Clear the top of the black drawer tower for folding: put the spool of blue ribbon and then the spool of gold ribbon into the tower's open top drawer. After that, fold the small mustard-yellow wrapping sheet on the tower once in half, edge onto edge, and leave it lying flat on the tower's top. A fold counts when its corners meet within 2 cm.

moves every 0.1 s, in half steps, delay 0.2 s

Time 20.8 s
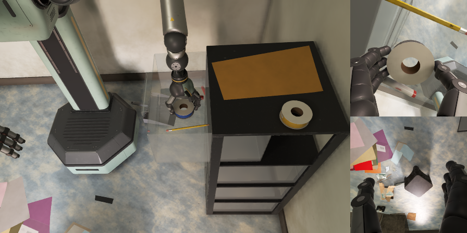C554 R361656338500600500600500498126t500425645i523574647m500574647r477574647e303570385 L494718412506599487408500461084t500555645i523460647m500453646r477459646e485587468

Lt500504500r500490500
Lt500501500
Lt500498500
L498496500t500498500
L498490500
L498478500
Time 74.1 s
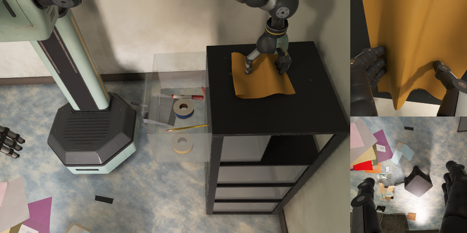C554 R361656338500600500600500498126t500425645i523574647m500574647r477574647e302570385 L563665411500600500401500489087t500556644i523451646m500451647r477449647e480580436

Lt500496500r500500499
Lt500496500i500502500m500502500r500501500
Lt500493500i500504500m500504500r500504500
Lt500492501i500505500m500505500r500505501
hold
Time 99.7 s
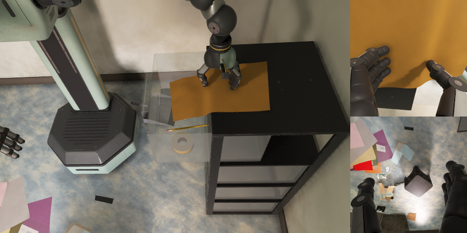C554 R360656338500600500600500498126t500425645i523574647m500574647r477574647e303570385 L523666398503600500400503499066t500542645i523458647m500459646r477458646e455552422

L470506504502504491500i500505500e504490528
hold
hold
Li500504500
hold
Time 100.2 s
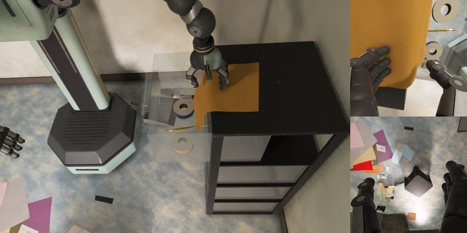C554 R360656338500600500600500498126t500425645i523574647m500574647r477574647e303570385 L516667399511599500401511502066t500542645i523459647m500459646r477459646e455546433

hold
hold
hold
Li500503501
hold
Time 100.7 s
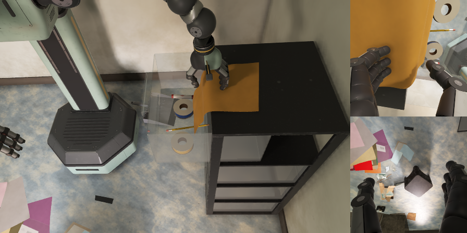C554 R361656338500600500600500498126t500425645i523574647m500574647r477574647e303570385 L516667399511599500401511502066t500542645i523459646m500459646r477459646e455546432

hold
L497502503
hold
hold
hold
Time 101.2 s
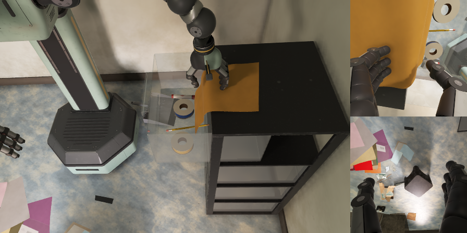C554 R361656338500600500600500498126t500425645i523574647m500574647r477574647e303570385 L516667399511599500401511502066t500542645i523459647m500459646r477459646e455546432

L494508501499500488500i500503500e503500505
L492514502500502473500e503498514
L490516502500502469500e502500508
L493514504500500469500e502502498
L495514503501500467500e504506489
L497514503501500467500t500499500i500502500m500501500r500502500e507512486
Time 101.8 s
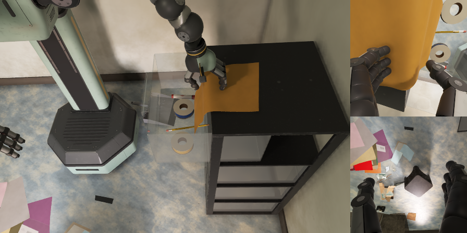C554 R360656338500600500600500498126t500425645i523574647m500574647r477574647e303570385 L516669399527596499404527502066t500542645i523459647m500459646r477459646e454545435

L498512502500502469500t500497500m500502500e513516485
L500510502500502469500t500499500r500501500e519522484
L502508502499500467500t500497500i500504500m500504500r500504500e522528481
L504506501498500470500t500494499e522532477
L506502501498500470500t500499500i500501500m500501500r500501500e523534473
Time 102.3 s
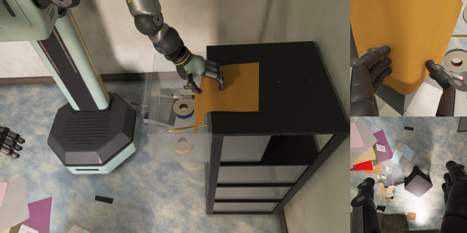C554 R361656338500600500600500498126t500425645i523574647m500574647r477574647e303570385 L516672399555584499416555502063t500541645i523459647m500460646r477460646e456547433

L505502503500500471500t500497500i500503500m500503500r500503500e524538470
L502500502500500482500i500501500m500501500r500501500
Lt500489498i500506499m500505499r500506499
Lt500480496i500510499m500510499r500510499
Lt500476494i500513498m500513498r500513498
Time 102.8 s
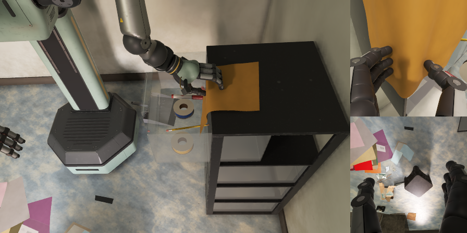C554 R361656338500600500600500498126t500425645i523574647m500574647r477574647e303570385 L518673399574568499432574501057t500538645i523463647m500463646r477464647e462555427

Lt500483496
Lt500493499i500508499m500508499r500508499
Lt500498501m500505500r500505500
Lt500502502i500503501m500503501r500503501
hold
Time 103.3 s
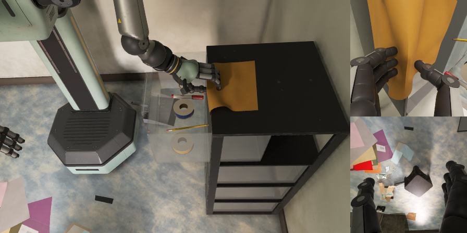C554 R360656338500600500600500498126t500425645i523574647m500574647r477574647e303570385 L518672399575567499433575501029t500520642i523472645m500473645r477473645e461555427

Lt500502501
Lt500502501
Lt500502501r500502500
Li500502500
Lt500502500
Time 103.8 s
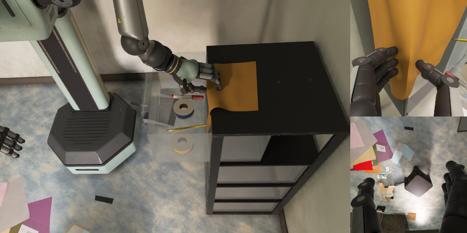C554 R360656338500600500600500498126t500425645i523574647m500574647r477574647e303570385 L518672399575566499434575501032t500522644i523473646m500473646r477473646e461555427

Lt500502500
Lm500502500
hold
Lr500501500
hold
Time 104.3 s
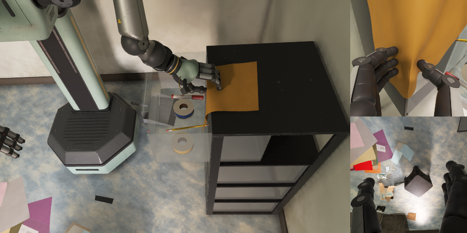C554 R360656338500600500600500498126t500425645i523574647m500574647r477574647e303570385 L518672399575566499434575501034t500525644i523473646m500473646r477473646e461555427

hold
hold
hold
Li500501500
hold
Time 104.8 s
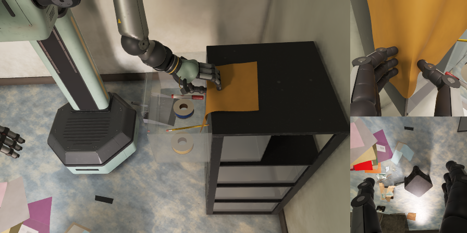C554 R360656338500600500600500498126t500425645i523574647m500574647r477574647e303570385 L518672399575566499434575501035t500525644i523473646m500473646r477473646e461555427

hold
hold
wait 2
L501506504499500488500t500499500i500502500r500502500e517528486
L503508503499500476500t500494499i500505500m500505500r500505500e526550468
L503508503498500474500t500487496i500509499m500509499r500509499e524560458
